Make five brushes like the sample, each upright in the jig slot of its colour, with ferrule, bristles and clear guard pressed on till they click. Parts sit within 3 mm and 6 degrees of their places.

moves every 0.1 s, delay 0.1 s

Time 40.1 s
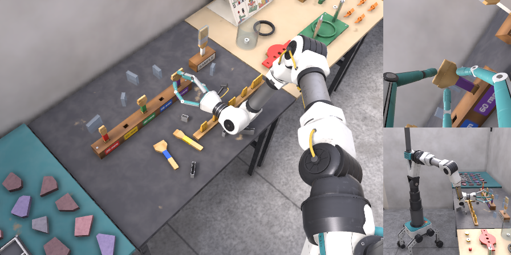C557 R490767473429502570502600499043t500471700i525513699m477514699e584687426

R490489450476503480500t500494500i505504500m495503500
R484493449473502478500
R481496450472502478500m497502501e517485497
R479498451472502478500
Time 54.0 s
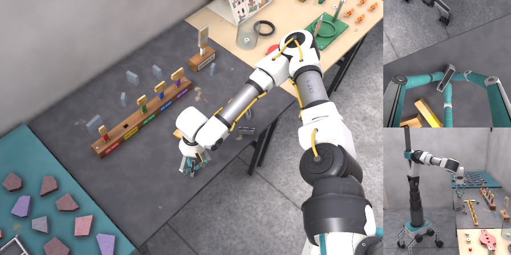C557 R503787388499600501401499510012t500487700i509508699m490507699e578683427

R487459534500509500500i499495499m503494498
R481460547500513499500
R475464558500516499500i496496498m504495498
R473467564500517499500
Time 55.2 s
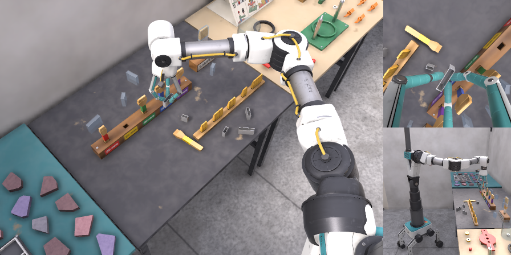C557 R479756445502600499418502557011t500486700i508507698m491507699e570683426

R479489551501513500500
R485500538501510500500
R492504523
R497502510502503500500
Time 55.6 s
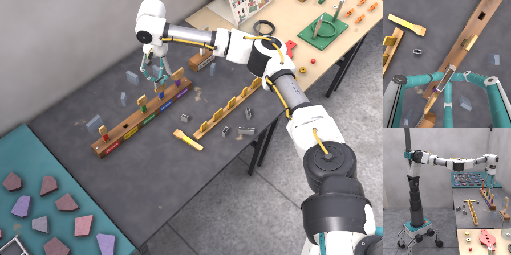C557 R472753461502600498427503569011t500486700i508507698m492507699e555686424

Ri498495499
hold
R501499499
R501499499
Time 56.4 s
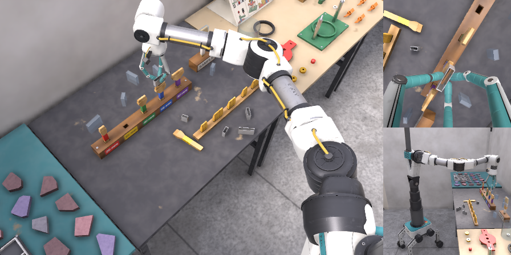C557 R471754463502600499428502570011t500486700i509507698m492507699e553687423

R501505499
R502505498
R502506498
R502506498
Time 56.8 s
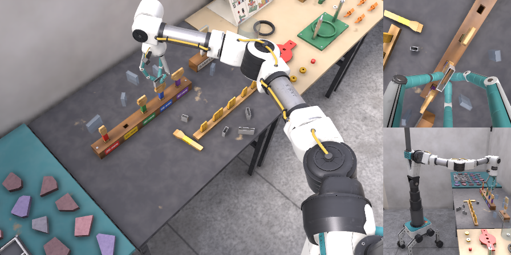C557 R471756463503600497428504569011t500486700i509507699m492507699e551687422

R501505498
R501502498500500500500
hold
hold
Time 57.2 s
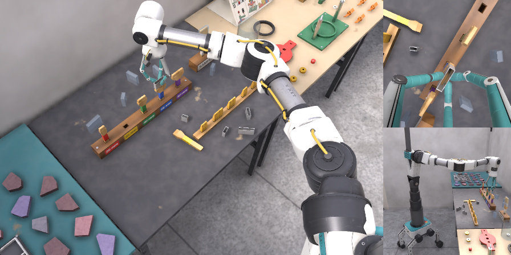C557 R471758463503600497428504569011t500486700i509507699m492507699e551688422

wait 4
R501497498
hold
hold
hold
R502500498501500501500t500509497i495494497m506494497
R502502497503500503500t500515495i487490494m514490494
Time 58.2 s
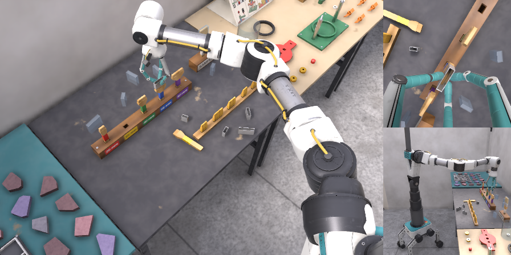C557 R471757463503600497428504569011t500486700i508507699m492507699e551688422

R502504497t500522491i479485489m522485489
R502505497
R501507498t500523491m517485491
R501507498t500522492i482484491m517484491
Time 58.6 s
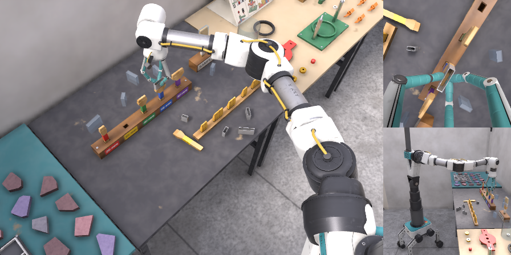C557 R471759463501600500428501569006t500488699i505507697m496507697e554688423

R501506498t500521492m517483491
hold
R501501498
R501496499
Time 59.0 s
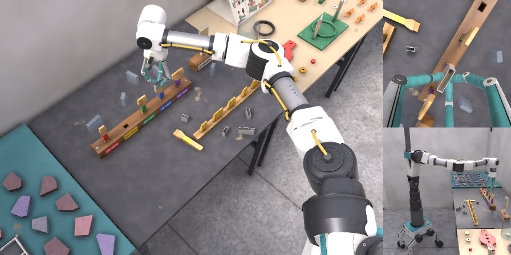C557 R471760463501600500428501569006t500488699i505507697m496507697e554688423

R500493499i483483491m516482491
R500490499
hold
hold
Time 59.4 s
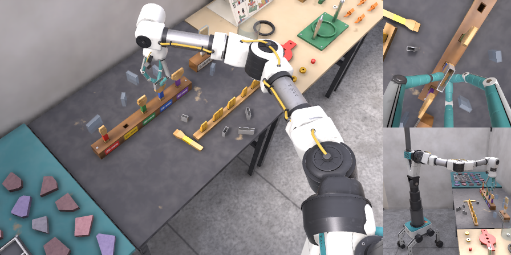C557 R471759463501600499428501569006t500488699i505506697m496507697e554688423

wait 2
Ri484483490m516481490
hold
R502500498
R502503499
R502505499t500511497i492491496m508490496
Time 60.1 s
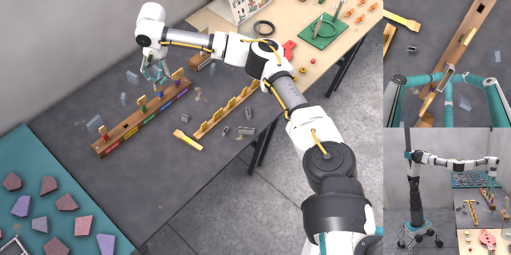C557 R471757463501600500428501569006t500487699i505506697m496506697e554688423

Rt500501500i500500501m500500501
Rt500499500i501501500m499501500
R501499498t500499500i501501500m499501500
Rt500499499i502500499m498500499
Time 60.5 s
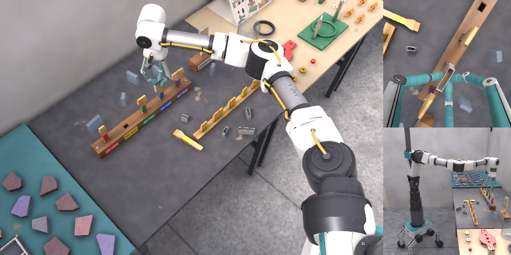C557 R471759463501600500428501569010t500485700i506507698m495508698e554688423

Rt500498499i502501499m498501499
Rt500492499i511504500m488504500
Rt500492500i511504501m488504501
Rt500496501i509502502m490503502
hold
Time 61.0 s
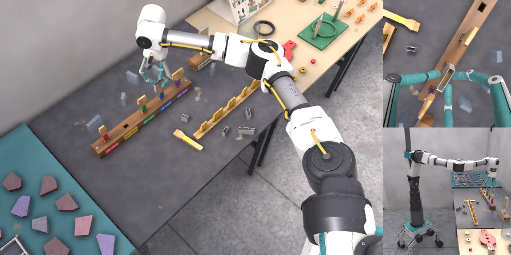C557 R471759463501600500428501569022t500479699i513510698m488510698e554688423

R501491498500498500500i502500501m498500501
R501479498500493500500
R502469497500484500500t500494500i506503500m494502500
R503468495500475501500t500492500i507504500m493504500
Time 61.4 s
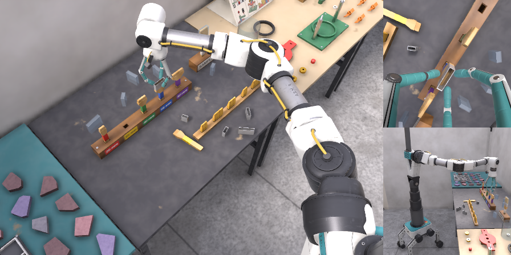C557 R471757463501600499426501567032t500477700i519511699m481512699e554688423

R505472492500468501500
R506477488500464501500
R509484483500462500500
R511492480500462500500e513493504
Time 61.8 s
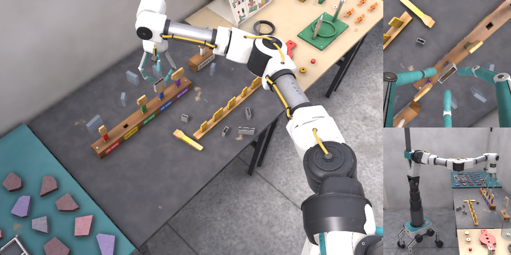C557 R472748461500600500409500541047t500470700i526515699m474515699e556685424

R512500478500462500500
R512506478500462500500
R511510478500462500500
R511512480500462500500
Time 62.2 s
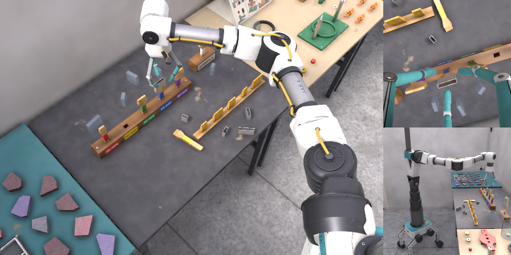C557 R475747455500600500400500498048t500469700i526515699m474515699e562683425

R510513481499462500500
R509514482499462500500
R509515481499462501500
R509515482500462501500
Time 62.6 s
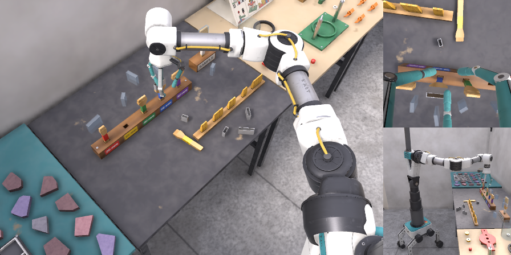C557 R478752450500600500410500456048t500469700i526515699m474515699e567683426

R509515483500462501500
R509515483500461500500
R509516483500462500500
R510517483500462500500
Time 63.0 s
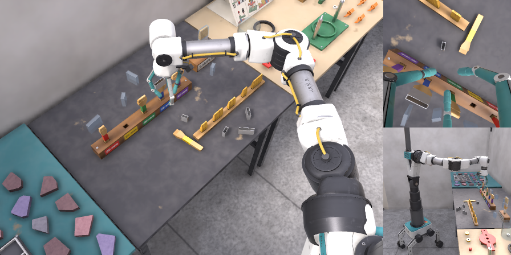C557 R480757444499600500437499422048t500469700i526515699m474515699e571682426

R510517483500462501500
R510516483500462500500
R509516483500462500500
R508516483500462500500
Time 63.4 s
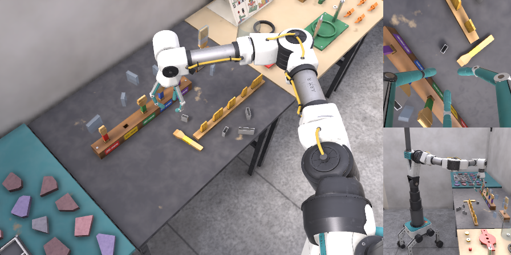C557 R483763439499600500476499403048t500469700i526515699m474515699e574682427

R508516484500462500500
R508517484500462501500
R508517485500462501500
R507518486500462500500
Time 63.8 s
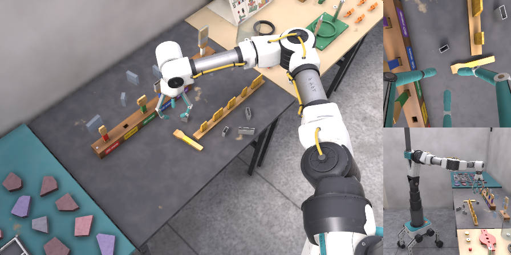C557 R485769434500600499519499402048t500469700i526515699m474515699e576681427

R507519486500461500500
R506520487500461500500
R506522488500464500500
R505524490500469500500
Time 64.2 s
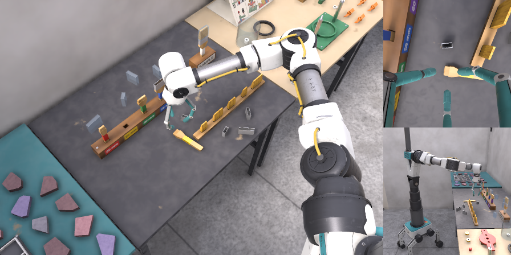C557 R487776429500600499559499419048t500469700i526515699m474515699e577682427

R504522492500477500500
hold
R501505498500494501500
R501500499
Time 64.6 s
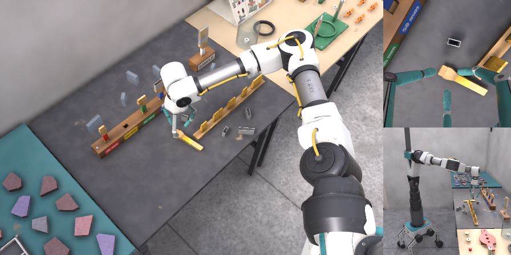C557 R488783427500600499580499440048t500469700i526515699m474515699e577683427

R501499499
hold
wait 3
R500499500
hold
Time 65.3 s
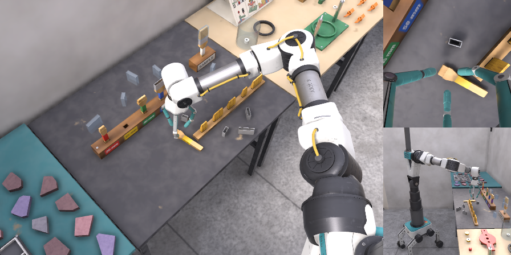C557 R488784427500600499581500441048t500469700i526515699m474515699e577683427

hold
hold
hold
R501507498500501500500t500502500i499499500m501499500
R502516497t500506498i493496498m507496498
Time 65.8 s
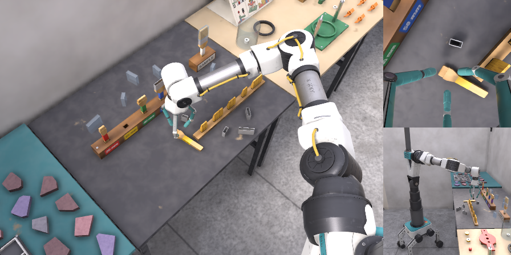C557 R488784427500600499581500441048t500469700i526515699m474515699e577683427

R502521496t500503500i498499500m502499500
R501519497t500503500i497499500m503498500
R500515498t500499501i502501501m498501501
R500511499
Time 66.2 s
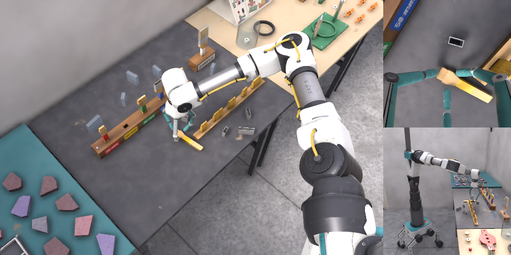C557 R488790426500600499580499440039t500474699i522513699m478513699e575685427

hold
R501503499
R501500499
Rt500503500i498499500m502499500
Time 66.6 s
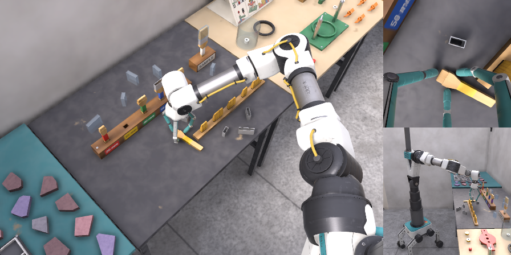C557 R488793426500600499580499440041t500473700i523513699m477514699e574686426

Rt500505500i496498500m504498500
Rt500505500
Rt500505500i496498500m504498500
Rt500505500i496498500m504497500
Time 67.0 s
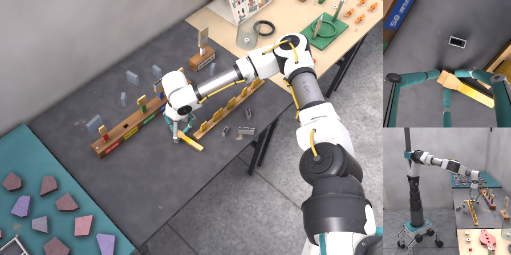C557 R488793427500600499580499440033t500478700i520512699m480512699e574686426

Rt500501500i501500500m500499500
Rt500504498i495497498m505497498
Rt500508497i490494496m510494496
Ri489493496
Rm510495497
Ri490494497
hold
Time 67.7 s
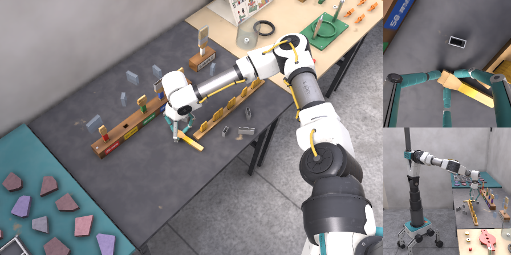C557 R488793427500600499580499440029t500480699i519511699m481511699e574686426

hold
R500491499
R500482498501500501500
R497469498504501504500
R494459497508501508500
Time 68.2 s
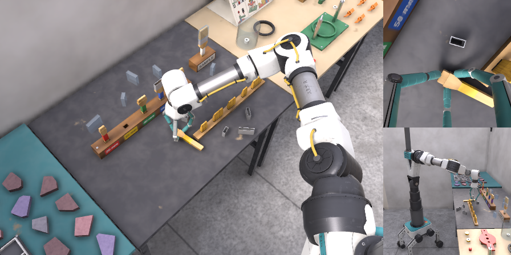C557 R487790426499600499580500440029t500480699i519511699m482511699e575685426

R486457497514502516500
R479460496520502522500
R473465495524502527500
R469467493525502529500i489495497m510495497
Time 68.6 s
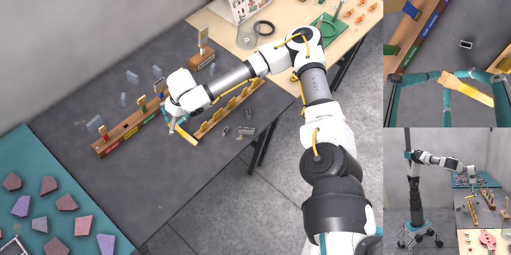C557 R483779427485598513578519440029t500480699i519511699m482511699e581680427

R466470493525502530500
R464473493525502530500
R463475493526501530500
R462476494526501531500
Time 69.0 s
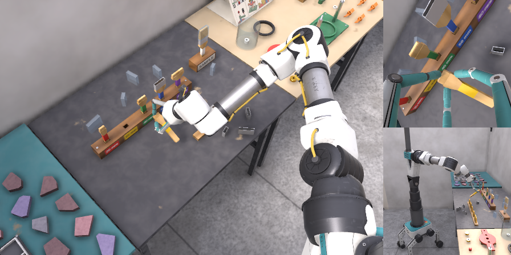C557 R469766428454578543561563451029t500481699i519511699m482511699e583679427

R461476495527502531500e471535497
R460477496527502531500
R458478496527502531500
R458481497526502530500
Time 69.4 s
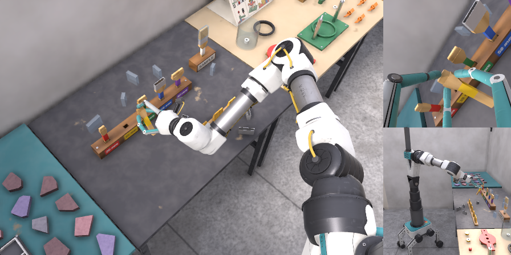C557 R455757428434543562533590473029t500481699i519511699m481511699e575690426

R461490497524502527500
R466498498520501522500
R477502497513501515500m511496497
R488501498507500508500
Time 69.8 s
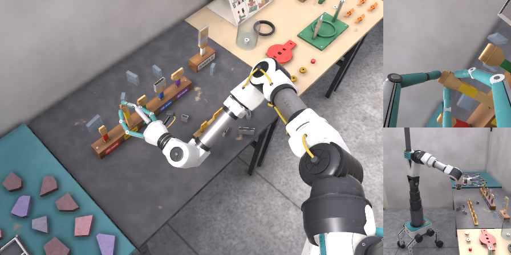C557 R442752428429506570505600496029t500481699i519511699m481511699e561706421

hold
hold
hold
hold
R501499498500500499500
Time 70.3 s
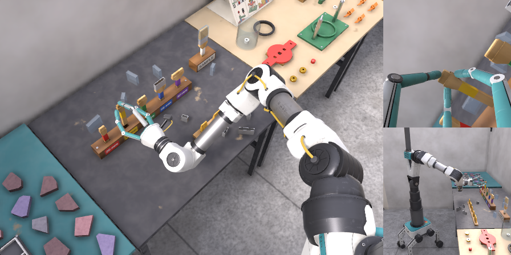C557 R440752427428500570501600500029t500481699i519511699m482511699e558710419

R500500498499500499500
R500502498
R500504499
R501507499
R501508499
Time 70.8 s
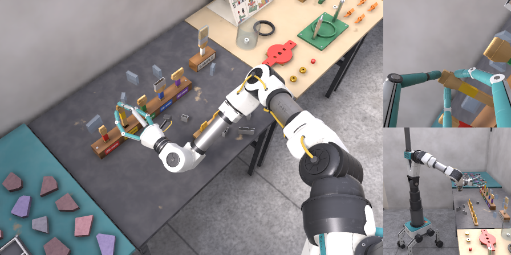C557 R439753427428502570502600499029t500481699i519511699m482511699e557710419

R501511499
R501513499
R501516499
R501517499
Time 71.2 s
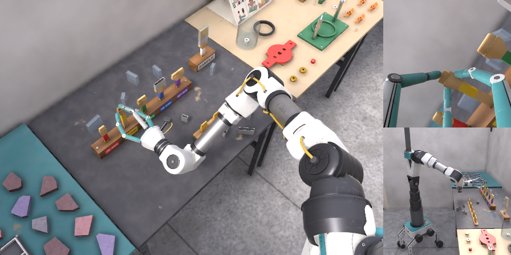C557 R439756427428502570502600499029t500481699i519511699m482511699e557712418

R501517500
R501515500
R501512499
R501508499
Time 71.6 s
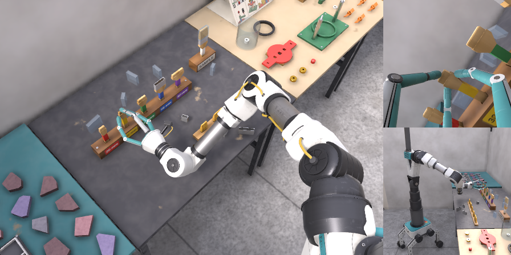C557 R440763427428502570502600499029t500481699i519511699m482511699e556715416

R501504499
hold
hold
Rt500504499i491496498m508497498
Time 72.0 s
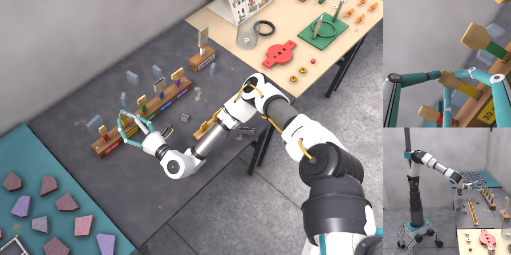C557 R440765427428502570502600499029t500481699i519511699m482511699e555716416

R502498497t500501499i497499499m503499499
R511494488497502500500t500499500i500501500m499500500e501496502
R520490479493505500500t500499500i501501500m499501500
R522488479485511501500
R519489486478517501500t500498500
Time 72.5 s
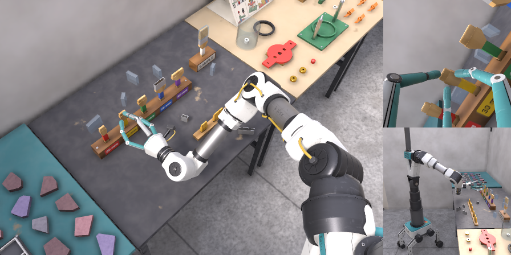C557 R443764424430505572502600495031t500479699i520512699m481512699e556715416

R520492499473522502500t500498500m499500500
R523494509471523502500
R528495515470524502500t500499501
R531495518470524502500
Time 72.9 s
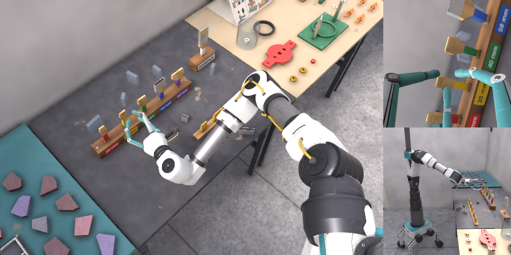C557 R451763425448527581495594466033t500477699i520512699m480512699e556714417

R532494517470524502500
R533493516470524502500
R533492515470524502500
R533493515469524502500
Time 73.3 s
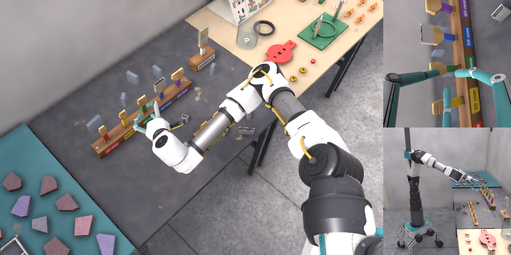C557 R463764432469554578480577439034t500477700i520512699m480512699e560708420

R532494515469523502500
R532496516469523502500
R533498516469523502500
R534501517469524502500
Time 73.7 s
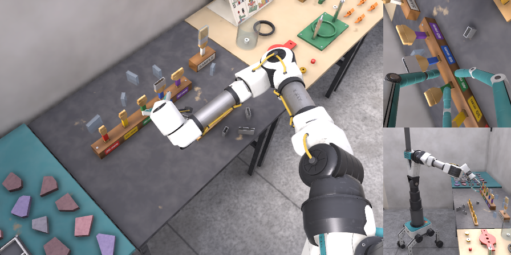C557 R473764436484575564463556426034t500477700i520512699m480512699e567697424

R534504517469524502500
R533507517469523502500
R531512517469523502500
R528517516469523502500
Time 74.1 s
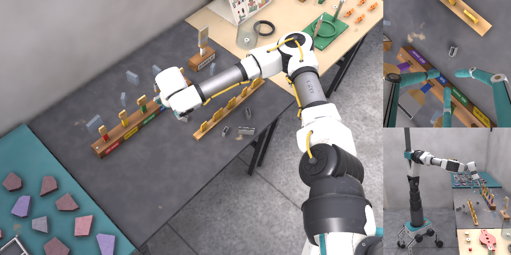C557 R486768441497594534439525425034t500477700i520512699m480512699e576685427

R523524513473521502500
R517527510478517502500
R511521506485511501500
hold
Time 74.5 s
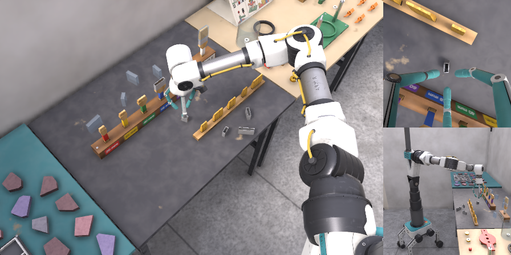C557 R493777444499600505423503436034t500477700i520512699m480512699e581679427

hold
hold
hold
hold
R500507499
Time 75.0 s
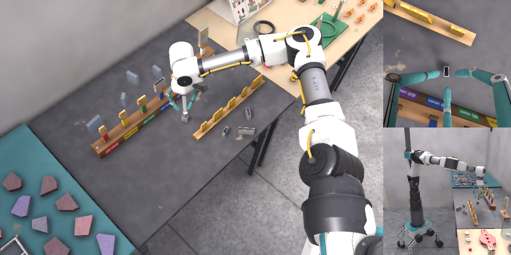C557 R494779445499600500421500439034t500477700i520512699m480512699e581679427

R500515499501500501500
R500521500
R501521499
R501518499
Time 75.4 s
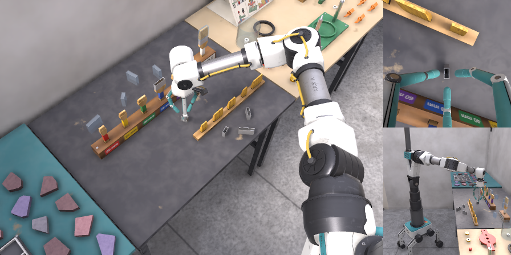C557 R494784445499600501421500439034t500477700i520512699m480512699e580681427

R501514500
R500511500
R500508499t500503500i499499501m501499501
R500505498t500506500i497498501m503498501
